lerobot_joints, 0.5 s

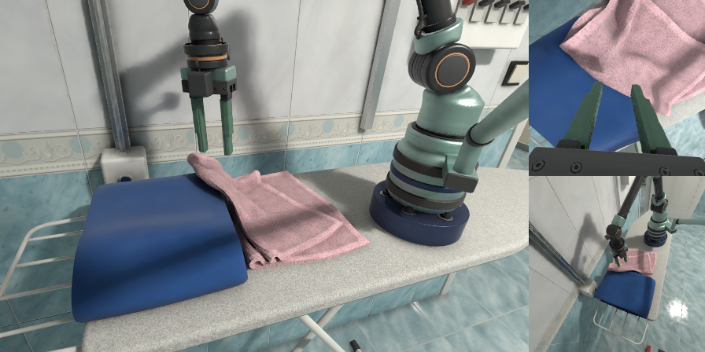R joints -26 21 104 59 -72, 361 176 1023, -6 -3 -100, -99 -14 6, 38. Camera 69 610 1244, 36 -81 -47, -90 -43 5
{"j1.pos": -26.0, "j2.pos": 21.1, "j3.pos": 104.0, "j4.pos": 58.6, "j5.pos": -72.4, "grip.pos": 47}

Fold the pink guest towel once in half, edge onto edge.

{"j1.pos": -32.6, "j2.pos": 10.3, "j3.pos": 118.5, "j4.pos": 51.5, "j5.pos": -20.1, "grip.pos": 51}
